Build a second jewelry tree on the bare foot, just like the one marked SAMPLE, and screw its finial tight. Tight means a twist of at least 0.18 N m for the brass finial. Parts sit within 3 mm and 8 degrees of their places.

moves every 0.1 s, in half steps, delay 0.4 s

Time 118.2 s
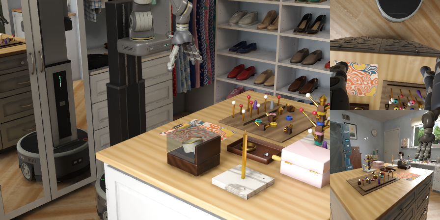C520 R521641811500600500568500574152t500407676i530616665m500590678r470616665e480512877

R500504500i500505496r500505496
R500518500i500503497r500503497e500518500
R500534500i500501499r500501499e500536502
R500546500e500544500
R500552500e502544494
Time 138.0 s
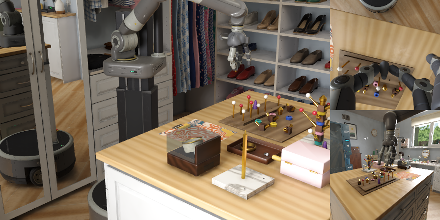C520 R591647823500600500557500582017t500477675i530594676m500518678r470594676e495551827

B553497444
B558496440
B562496436
R496498500 B566495433
B567495432
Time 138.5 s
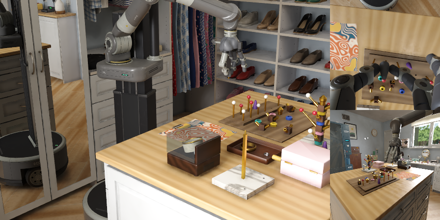C520 R569647777500600499570501571017t500477675i530594676m500518678r470594676e476551800

B567495432
R500498502 B565495434
B562496438
B558496443
B552497447
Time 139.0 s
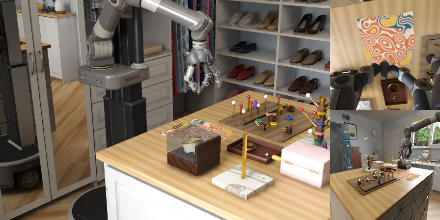C520 R525647722500600500585500552017t500477675i530594676m500518678r470594676e437551763

B544497455
R504500504 B536498463
B527498473
R504498504 B518499483
R506498504 B508499493
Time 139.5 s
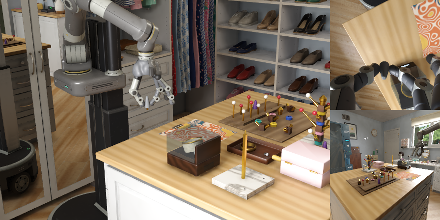C520 R472647680500600500595500531017t500477675i530594676m500518678r470594676e397551741

B504499500
B505499504
B510499510
R494500498t500507498m500492498 B516499517
B522499525
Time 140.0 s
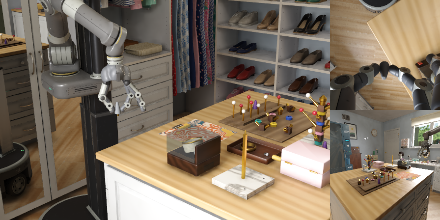C520 R454647670500600500597500525017t500477675i530594676m500518678r470594676e386551737

R502500502 B526500533
B531500541
B535501545
B540502551
Rm500490496 B544502555
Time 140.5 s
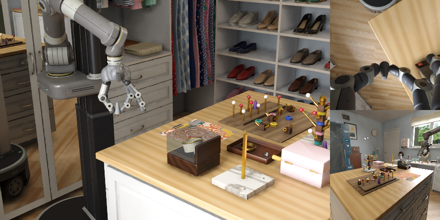C520 R453647669500600500596500529017t500478675i530594676m500519678r470594676e382551732

B549503558
B552503562
B556504564
R500500500 B559505568
B562505570
